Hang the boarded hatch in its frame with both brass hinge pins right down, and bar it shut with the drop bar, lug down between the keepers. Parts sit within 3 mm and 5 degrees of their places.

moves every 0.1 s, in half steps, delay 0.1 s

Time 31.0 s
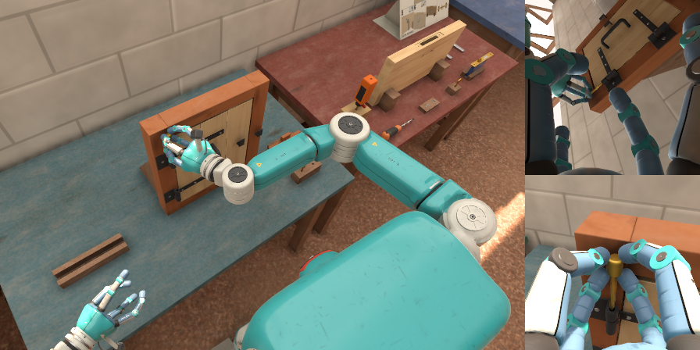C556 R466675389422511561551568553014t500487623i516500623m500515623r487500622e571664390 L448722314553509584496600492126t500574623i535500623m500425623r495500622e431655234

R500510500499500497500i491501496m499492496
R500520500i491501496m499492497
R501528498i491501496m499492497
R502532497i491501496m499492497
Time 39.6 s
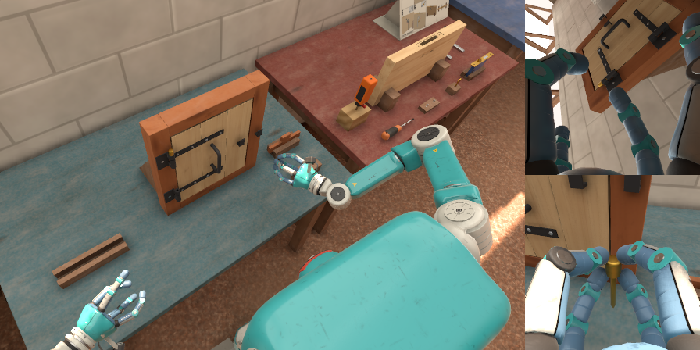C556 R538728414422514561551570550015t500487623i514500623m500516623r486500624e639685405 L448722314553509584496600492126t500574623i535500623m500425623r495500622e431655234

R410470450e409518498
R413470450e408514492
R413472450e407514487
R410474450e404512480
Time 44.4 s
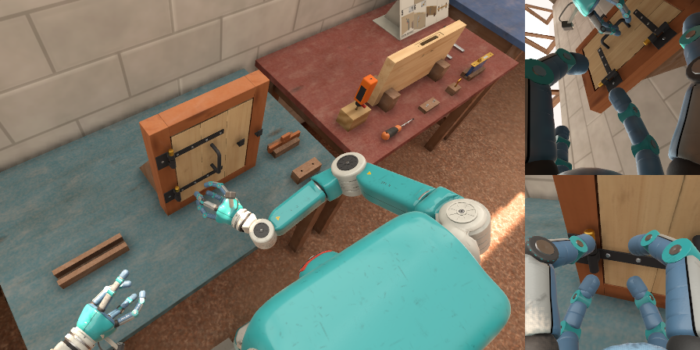C556 R488730384421514560550571550048t500469623i529500623m500531623r471500624e588699390 L448722314553509584496600492126t500574623i535500623m500425623r495500622e431655234

R595498556505502479500m500501500
R592500561505502475500
R589502564507502473500
R587504565505500472500
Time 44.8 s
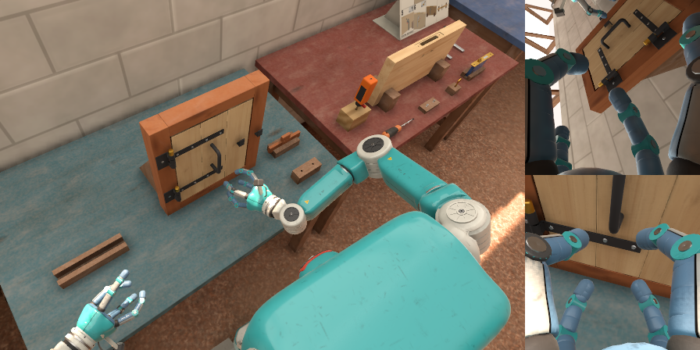C556 R509731396425523562561561551055t500465623i534500623m500534623r466500624e606692401 L448722314553509584496600492126t500574623i535500623m500425623r495500622e431655234

R582506568505498472500
R575510574503496471500
R572516579504494469500e558434518
R571518580503494468500
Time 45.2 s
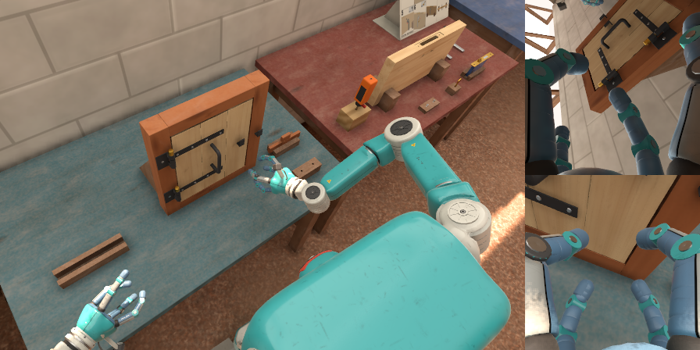C556 R528733412430537562571544554055t500465623i535500623m500534623r466500624e622680408 L448722314553509584496600492126t500574623i535500623m500425623r495500622e431655234

R569518584503494468500
R567518583503492468500
R567518583501492467500
R568518581501492467500
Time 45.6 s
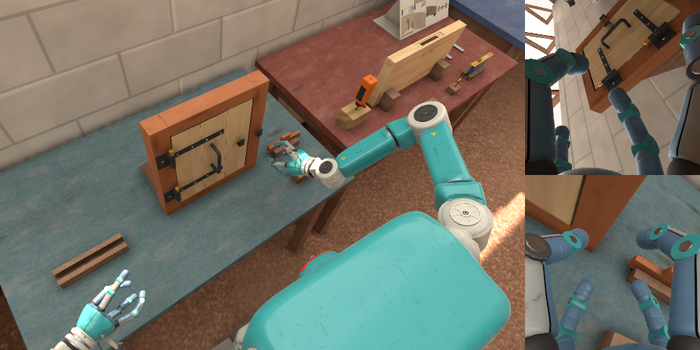C556 R543739430438552559577524559055t500465623i535500623m500534623r466500624e632667409 L448722314553509584496600492126t500574623i535500623m500425623r495500622e431655234

R564516576502492470500
R557516569502494472500
R541512553502496480500
R527506535502496487500
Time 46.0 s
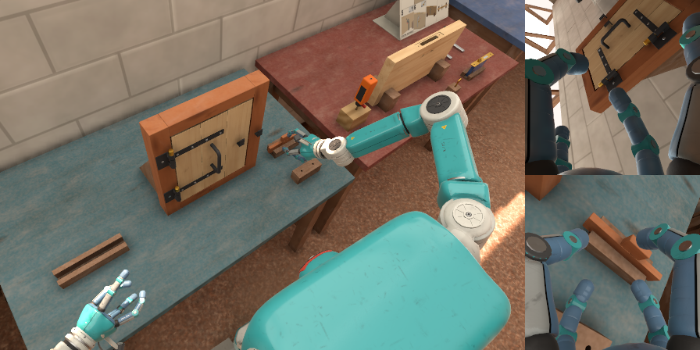C556 R557744447448564556577506564055t500465623i535500623m500534623r466500624e636658409 L448722314553509584496600492126t500574623i535500623m500425623r495500622e431655234

R515500517500498493500
hold
hold
hold
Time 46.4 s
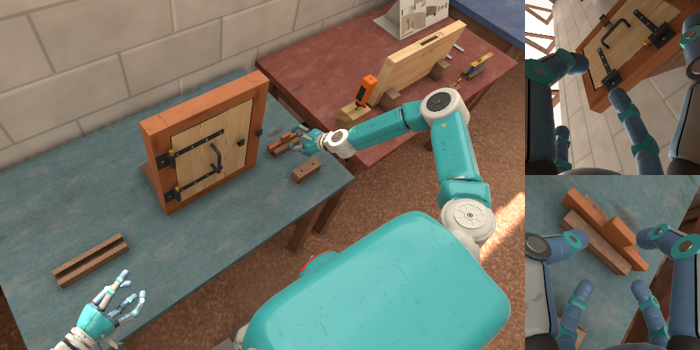C556 R561745452451567556576501565055t500465623i535500623m500534623r466500624e635656409 L448722314553509584496600492126t500574623i535500623m500425623r495500622e431655234

hold
Ri491500500r504500500
Ri492500502
Ri483500495
Ri482500494
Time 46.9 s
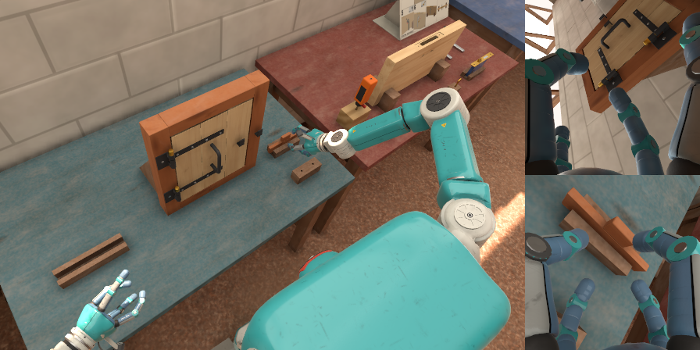C556 R561745451451567556576501565055t500465623i530500624m500534623r468500624e635656409 L448722314553509584496600492126t500574623i535500623m500425623r495500622e431655234

Ri483500493
Ri484500491
Ri485500490
Ri486500490
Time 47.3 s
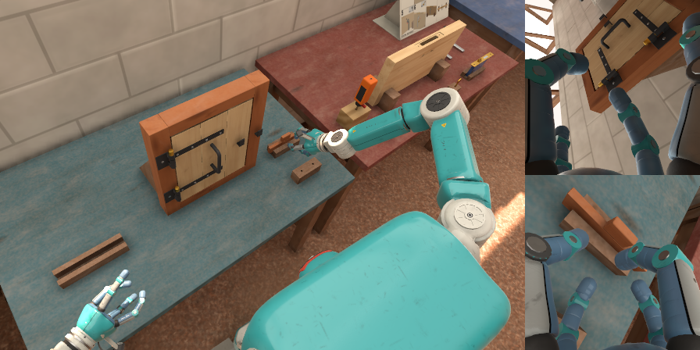C556 R561745451451567556576501565055t500465623i510500617m500534623r470500624e635656409 L448722314553509584496600492126t500574623i535500623m500425623r495500622e431655234

Ri487500489
Ri488500488
Ri489500487
Ri490500487
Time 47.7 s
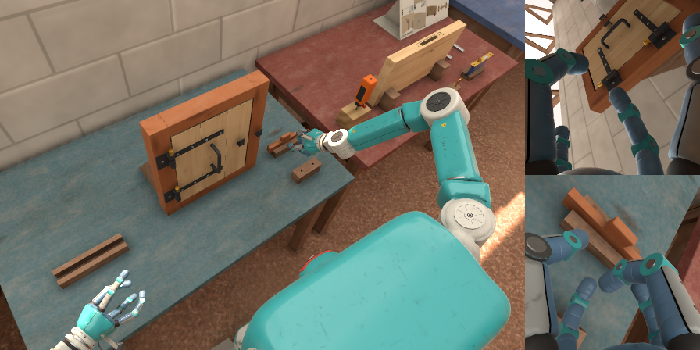C556 R561745451451567556576501565055t500465623i493500603m500534623r470500624e635656409 L448722314553509584496600492126t500574623i535500623m500425623r495500622e431655234

R499498502i496500494
R493508514499502497500i496500494
R482522529498504496500i497500494
R474532541498504496500i497500494
